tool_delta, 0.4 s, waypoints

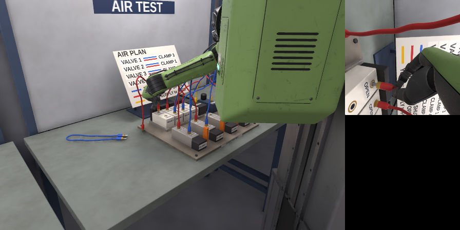R -67 375 1051, 44 60 67, -84 0 54, 0, tips 22 39 124, 22 57 125, 6 32 89, -10 39 106. Base. Camera 1361, 0 39 92, 100 0 0

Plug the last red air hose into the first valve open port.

R502498501497500498501t498506498i499493497m500501503r501498498 B500500500
